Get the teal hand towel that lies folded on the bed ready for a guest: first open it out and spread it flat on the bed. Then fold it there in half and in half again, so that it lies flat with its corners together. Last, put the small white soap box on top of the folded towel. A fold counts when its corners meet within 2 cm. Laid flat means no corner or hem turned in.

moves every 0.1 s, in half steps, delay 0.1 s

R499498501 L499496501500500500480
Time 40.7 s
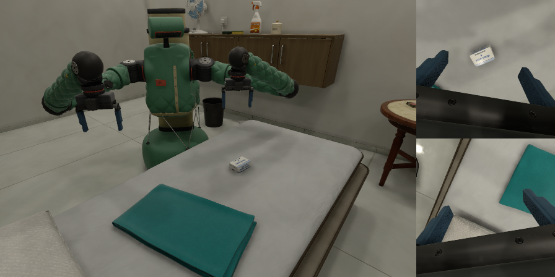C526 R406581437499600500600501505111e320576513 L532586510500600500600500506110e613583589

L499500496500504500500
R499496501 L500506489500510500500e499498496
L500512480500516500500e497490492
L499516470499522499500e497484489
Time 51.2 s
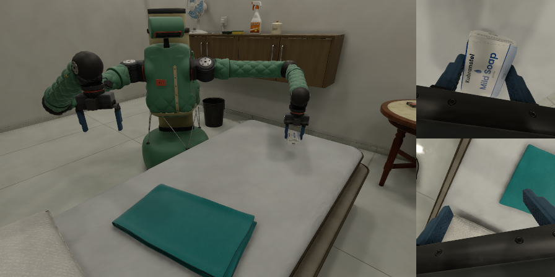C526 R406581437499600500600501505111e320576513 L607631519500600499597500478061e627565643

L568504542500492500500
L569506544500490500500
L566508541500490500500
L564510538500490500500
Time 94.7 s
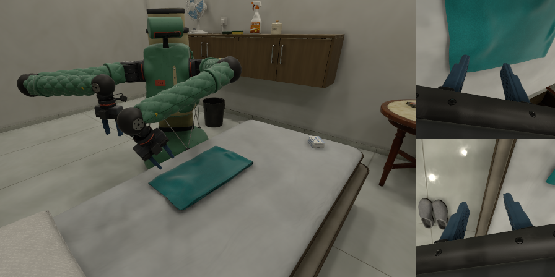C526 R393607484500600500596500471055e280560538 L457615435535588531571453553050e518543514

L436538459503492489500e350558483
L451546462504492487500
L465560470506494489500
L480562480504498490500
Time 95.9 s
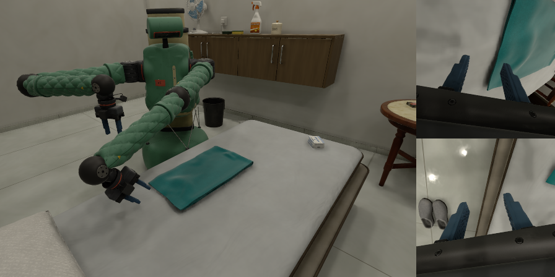C526 R393607484500600500596500471055e280560538 L438640421546578542557438554050e463573513

L506496508499500501503
L510498510497500503500
L517500514496498504500
L521500521493498507500
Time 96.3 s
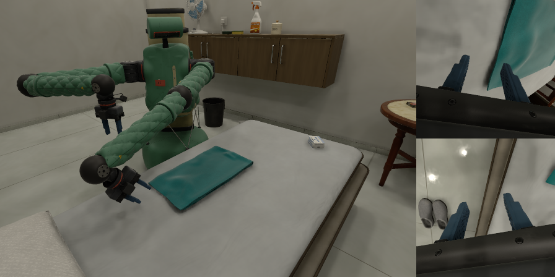C526 R393607484500600500596500471055e280560537 L439640422545579541557439555050e468571512

L524498527490498510500
L525496528489498514500
L527498530487498516500
L528500528486498517500
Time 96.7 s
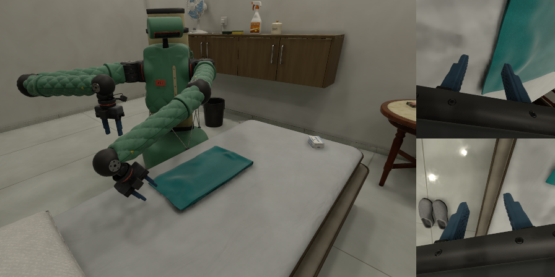C526 R393607484500600500596500471055e280560538 L443640426541584536560445558053e491564510

L530502530486498517500
L531502528484498518500
L528502525483496520500
L525502523482496521500
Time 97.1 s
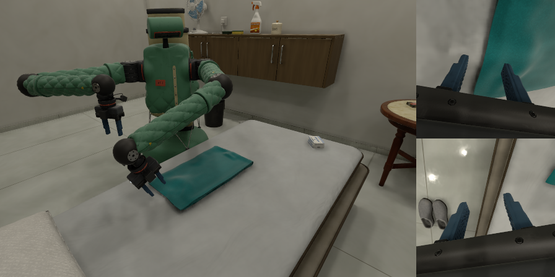C526 R393607484500600500596500471055e280560538 L450641433529592526566462565053e515559512

L523504520480498520500
L517504517480498520500e572508521
L510506513483498520500e557510520
L507514510487498516500
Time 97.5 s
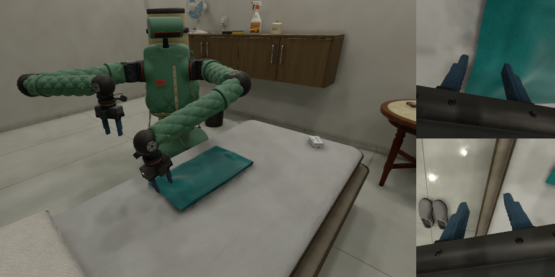C526 R393607484500600500596500471055e280559538 L455643437514598512569482570053e535558517

L506524508492498511500
L503524506
L503528506499500501500
L501524501
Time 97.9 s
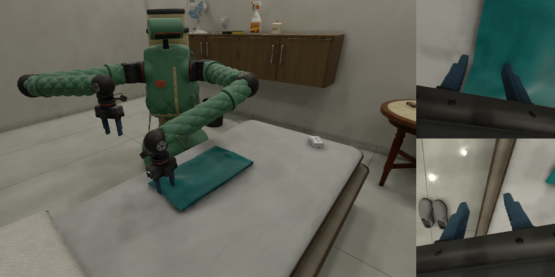C526 R393607484500600500596500471055e280561538 L456647438506600505569492572053e542561519

L503516500
L503508500
hold
hold
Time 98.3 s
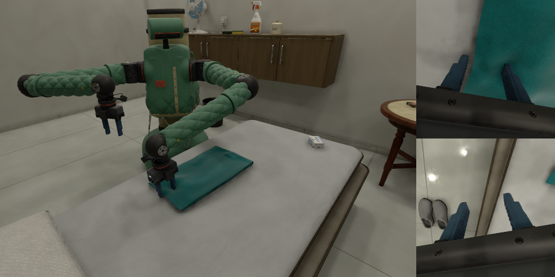C526 R393607484500600500596500471055e280561538 L456651439506600505569492572053e542563519

L500502500499500501497
hold
hold
L501500501499500501497
hold
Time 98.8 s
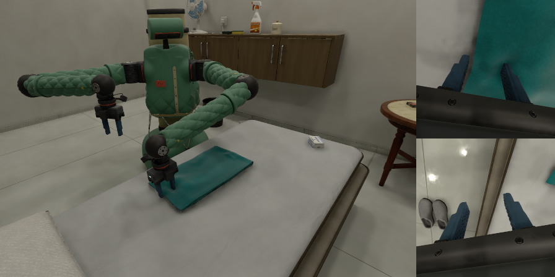C526 R393607484500600500596500471055e280561538 L456651439506600505569492572050e542563519

L500502500499500501497
hold
L500500500499500501497
hold
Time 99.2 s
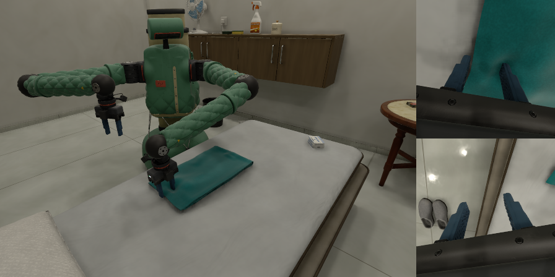C526 R393607484500600500596500471055e280561538 L456652439505600505568493572047e542563519

L500502500499500501497
hold
L499500501500502500497
hold
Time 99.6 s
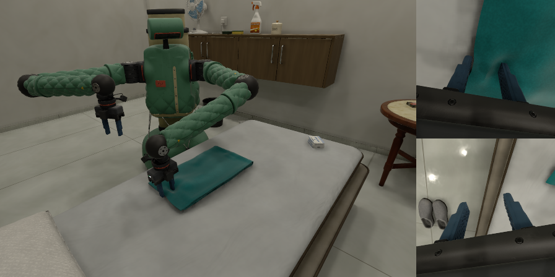C526 R393607484500600500596500471055e280561538 L456651438505600505568492573040e542563519

L499502501497500500497
hold
L500500500499500501497
hold
